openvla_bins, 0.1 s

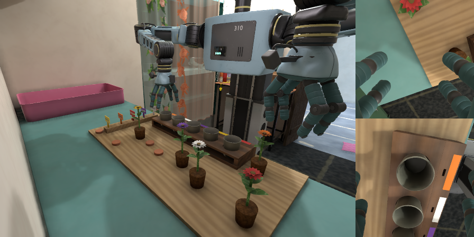R -57 -76 831, 0 93 36, 61 -29 74, 112, tips 19 -66 131, 19 66 131, -19 65 131, -19 -66 131. L 220 5 348, -1 93 36, -29 -34 89, 58, tips 19 37 131, 19 -37 131, -19 -37 131, -19 36 131. Base. Camera 368, 0 -93 -36

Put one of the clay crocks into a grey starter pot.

128 124 120 128 128 128 255 128 130 128 128 126 128 128 126 128 128 130 128 128 128 128 128 128 128 133 128 128 128 128 128 128 128 128 128 128 128 128 128 128 128
